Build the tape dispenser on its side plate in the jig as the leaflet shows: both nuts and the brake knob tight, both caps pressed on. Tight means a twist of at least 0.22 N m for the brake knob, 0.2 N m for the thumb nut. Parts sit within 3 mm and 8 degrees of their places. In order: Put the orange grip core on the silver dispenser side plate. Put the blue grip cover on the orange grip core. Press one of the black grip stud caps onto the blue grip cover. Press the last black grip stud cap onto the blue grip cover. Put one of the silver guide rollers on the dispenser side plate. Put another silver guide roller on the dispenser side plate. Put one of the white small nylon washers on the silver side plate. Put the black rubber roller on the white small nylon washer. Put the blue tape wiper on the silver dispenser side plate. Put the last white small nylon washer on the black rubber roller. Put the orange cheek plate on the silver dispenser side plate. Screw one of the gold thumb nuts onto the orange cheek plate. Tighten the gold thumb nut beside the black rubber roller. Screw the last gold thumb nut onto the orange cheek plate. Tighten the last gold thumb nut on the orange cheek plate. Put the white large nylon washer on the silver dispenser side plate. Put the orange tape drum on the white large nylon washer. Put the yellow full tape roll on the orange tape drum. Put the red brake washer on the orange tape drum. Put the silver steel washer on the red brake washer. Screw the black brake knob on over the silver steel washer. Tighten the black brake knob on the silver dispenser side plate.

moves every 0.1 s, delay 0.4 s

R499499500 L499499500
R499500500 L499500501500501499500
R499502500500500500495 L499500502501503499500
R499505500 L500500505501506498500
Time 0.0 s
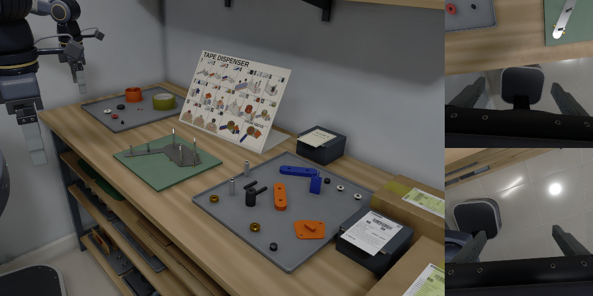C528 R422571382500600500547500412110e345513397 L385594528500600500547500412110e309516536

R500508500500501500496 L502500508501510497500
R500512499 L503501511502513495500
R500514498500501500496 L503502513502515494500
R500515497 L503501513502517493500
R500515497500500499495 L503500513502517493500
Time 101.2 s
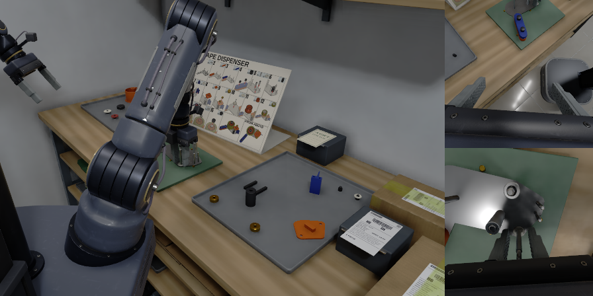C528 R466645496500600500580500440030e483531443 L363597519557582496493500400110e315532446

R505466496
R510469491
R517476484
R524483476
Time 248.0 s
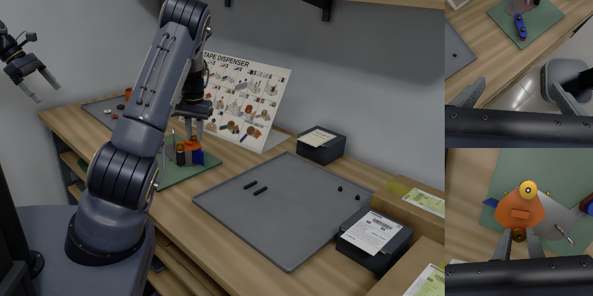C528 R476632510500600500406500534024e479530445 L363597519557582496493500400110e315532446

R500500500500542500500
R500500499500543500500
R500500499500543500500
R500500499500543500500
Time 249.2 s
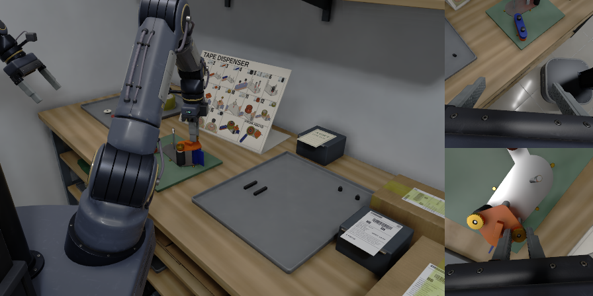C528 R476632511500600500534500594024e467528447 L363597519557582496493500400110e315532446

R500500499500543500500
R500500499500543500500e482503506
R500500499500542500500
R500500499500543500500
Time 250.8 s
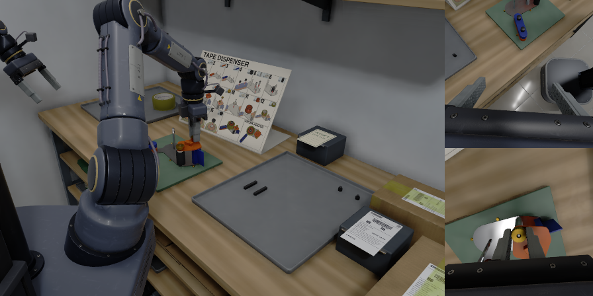C528 R477632511500600500530500405024e442532454 L363597519557582496493500400110e315532446

R499500500500543500500
R499500499500543500500
R499500499500543500500e483512507
R499500499500542500500e484513507
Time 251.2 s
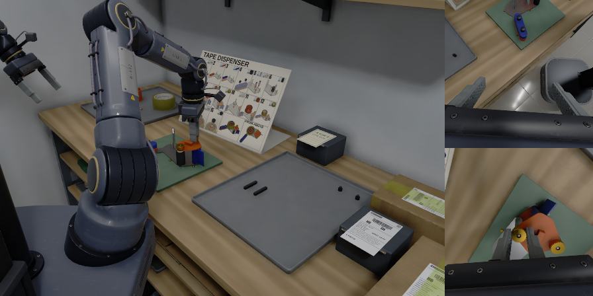C528 R477632511500600500461500408024e436535456 L363597519557582496493500400110e315532446

R499500499500534500500e488511505
R500500499500525500500e492509504
R500500500500514500500
R500500500
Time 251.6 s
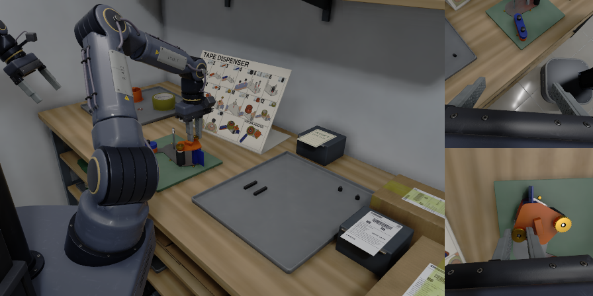C528 R477632510500600500415500448024e429539458 L363597519557582496493500400110e315532446

hold
hold
R500500500501499500514
R500500500501499500509
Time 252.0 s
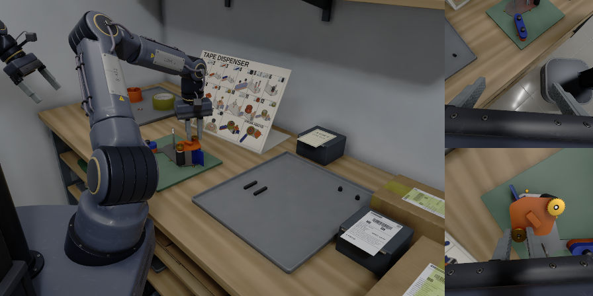C528 R476632510500600500405500470024e427542459 L363597519557582496493500400110e315532446

hold
hold
R500500499
hold
hold
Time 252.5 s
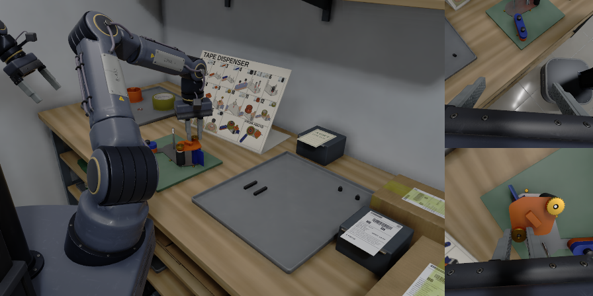C528 R476632511500600500405500469029e427541459 L363597519557582496493500400110e315532446

hold
R501497499500498500500
R501494499500494500500
R500493499500483500500
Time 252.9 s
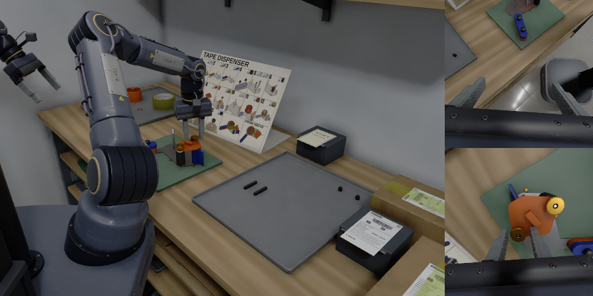C528 R476632511500600500405500469033e427541459 L363597519557582496493500400110e315532446

R499495499500470500500
R500498499500459500500
R501500499500452500500
R501500499500448500500e517491497
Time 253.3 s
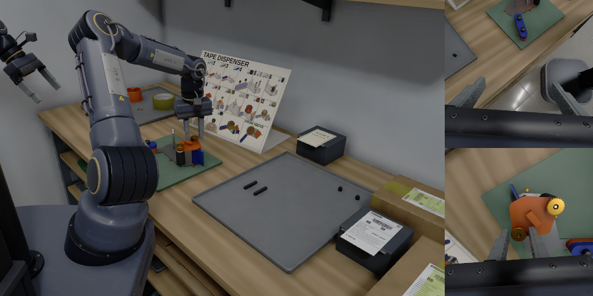C528 R476631511500600500407500463033e428540458 L363597519557582496493500400110e315532446

R501500499500446500500
R501500499500447500500
R500499499500448500500
R500499499500447500500
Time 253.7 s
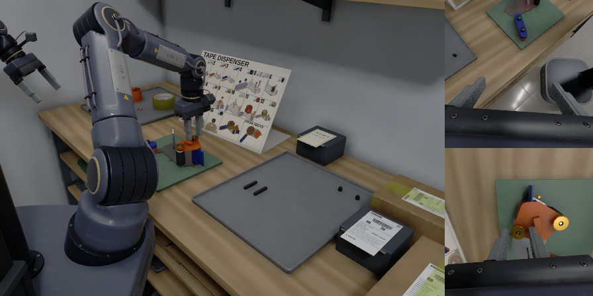C528 R476630511500600500445500416033e434535455 L363597519557582496493500400110e315532446

R500499499500447500500
R501499499500446500500e518495496
R500499498500446500500
R500499498500446500500
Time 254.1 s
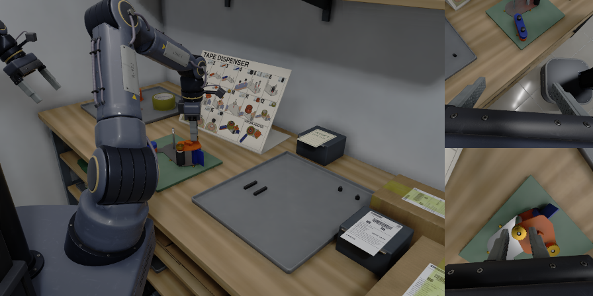C528 R476630511500600500528500404033e443531453 L363597519557582496493500400110e315532446

R500500499500447500500
R500500499500448500500
R500499499500447500500
R500499499500447500500e516499498
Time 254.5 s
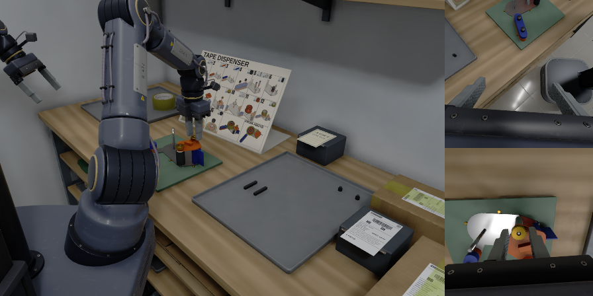C528 R476630510500600500583500444033e451528450 L363597519557582496493500400110e315532446

R500499499500447500500e514500498
R500500499500447500500
R500499498500447500500
R501499498500447500500
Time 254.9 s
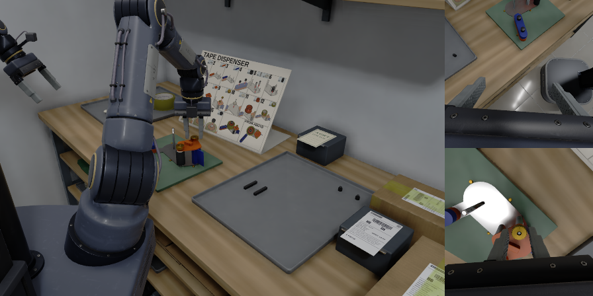C528 R476630510500600500599500517033e459527448 L363597519557582496493500400110e315532446

R500499499500446500500
R500501500500448500500
R500502499500452500500
R501503499500463500500
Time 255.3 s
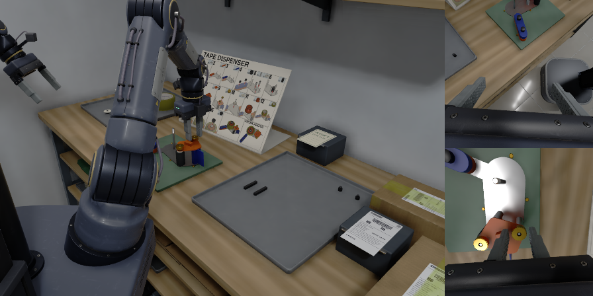C528 R476630510500600500560500580033e466527447 L363597519557582496493500400110e315532446

R500503499500477500500
R500503500500488500500
hold
R500500499501500500479
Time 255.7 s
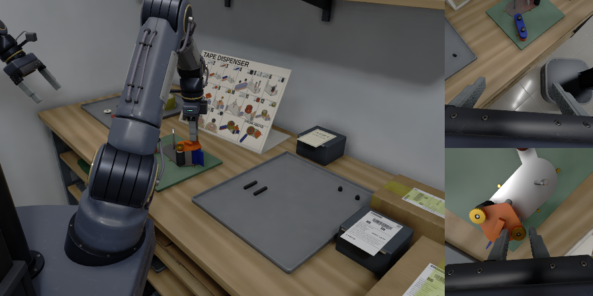C528 R476631510500600500493501600033e472528446 L363597519557582496493500400110e315532446

hold
hold
R500499500500500500500
hold
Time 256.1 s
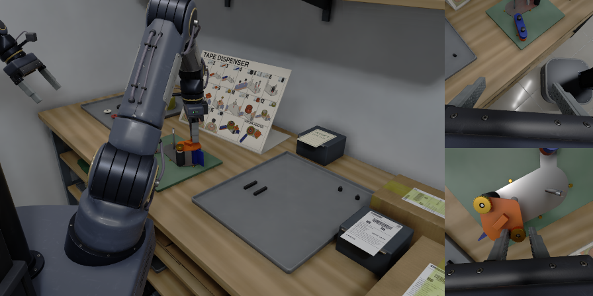C528 R476632511500600499477501597033e473528446 L363597519557582496493500400110e315532446

hold
R500499499
hold
hold
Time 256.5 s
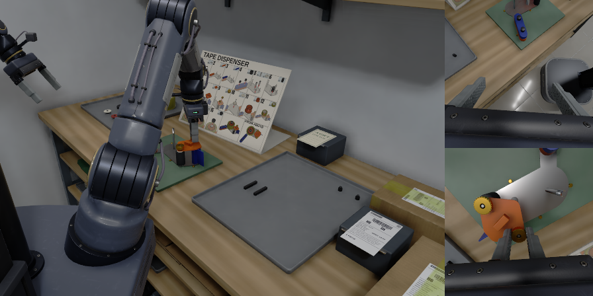C528 R476632511500600500477500597024e473528446 L363597519557582496493500400110e315532446

R500499499500506500500e495500502
R500499499500512500500e493500503
R500499499500519500500
R500499499500525500500
R501499499500528500500
R501499499500528500500
R501499499500527500500
